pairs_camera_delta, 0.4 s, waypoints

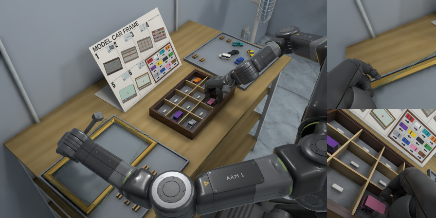R 204 -39 1211, -3 70 72, -77 -47 42, 7, tips 15 31 124, 16 59 125, 6 45 62, -10 43 56, -22 41 51. L -269 137 960, 19 49 85, 82 39 -41, 55, tips 15 1 124, 15 -94 125, 6 -44 74, -10 -40 66, -22 -39 60. Base. Camera 868, -1 -71 -71

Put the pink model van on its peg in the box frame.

R: position x=+0 y=+2 z=+2 rotation rx=-0.1 ry=+0.0 rz=+0.0 grip=-7 thumb thumb_x=+1 thumb_y=+7 thumb_z=-2 index index_x=+1 index_y=-6 index_z=-2 middle middle_x=+0 middle_y=+0 middle_z=+0 ring ring_x=+0 ring_y=+0 ring_z=+0 little little_x=+0 little_y=+0 little_z=+0 | L: position x=+0 y=+0 z=+0 rotation rx=+0.0 ry=+0.0 rz=+0.0 grip=-1 thumb thumb_x=+0 thumb_y=+0 thumb_z=+0 index index_x=+0 index_y=+0 index_z=+0 middle middle_x=+0 middle_y=+0 middle_z=-1 ring ring_x=+0 ring_y=+0 ring_z=+0 little little_x=+0 little_y=+0 little_z=+0 | base forward=+0 left=+0 turn_left=+0.0
